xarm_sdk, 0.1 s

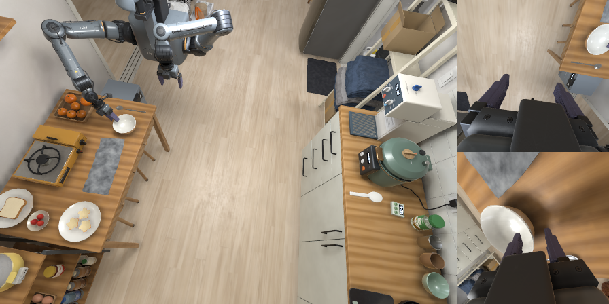R 487 -242 66, 9 36 -93, -24 -90 -37, 48. L 370 170 386, 0 0 -100, 0 -100 0, 94. Base. Camera 1149 558 1342, -41 -1 -91, -17 98 7
right.set_servo_cartesian([486.6, -242.5, 66.1, -158.2, 0.1, -15.0])
right.set_gripper_position(434)
left.set_servo_cartesian([370.3, 170.1, 386.2, -179.9, 0.0, 0.0])
left.set_gripper_position(850)
base.move(0.0, 0.0, 0.0)

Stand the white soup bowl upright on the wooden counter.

right.set_servo_cartesian([488.4, -236.0, 46.1, -158.1, 0.0, -14.9])
right.set_gripper_position(363)
left.set_servo_cartesian([369.9, 169.7, 386.0, -180.0, 0.0, 0.0])
base.move(0.0, -0.1, 0.0)
